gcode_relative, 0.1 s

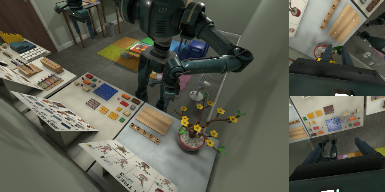R 408 -266 454, 0 0 -100, 0 -100 0, 110. L 434 291 259, 0 0 -100, -91 -42 0, 31. Base. Camera 839 421 779, -54 -36 -76, -56 83 1

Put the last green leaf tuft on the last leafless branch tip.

T2 G91 G1 X-4.3 Y12.5 Z-0.7 A0.0 B0.0 C0.0 S27.1
